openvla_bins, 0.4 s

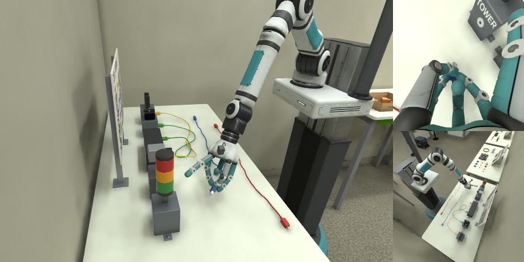R 54 175 818, -35 94 0, -34 -13 93, 8, tips 0 -14 140, 111 -36 130, 1 1 142, 12 -17 93, -25 -7 153. Base. Camera 597, 5 -89 -46

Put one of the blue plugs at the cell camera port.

124 123 136 157 131 147 17 128 128 128 128 128 128 128 128 128 128 128 128 128 128 128 128 128 128
